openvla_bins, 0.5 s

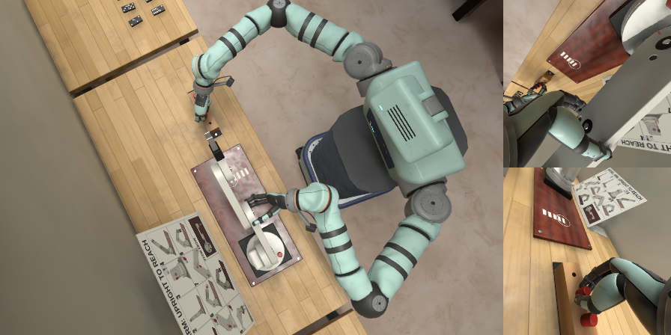R -162 -188 1239, 0 14 99, -37 92 -13, 10, tips 13 28 103, 18 50 104, 3 51 104. L -1 129 991, -88 47 -7, 31 45 -84, 66, tips 14 2 105, 18 -77 105, 3 -76 105. Base. Camera 2055, 0 -14 -99

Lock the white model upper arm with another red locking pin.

128 128 128 128 128 128 0 128 129 128 128 127 128 128 128 128 128 128 128 128 128 128 161 127 128 128 128 128 128 128 128 128 128 128 128
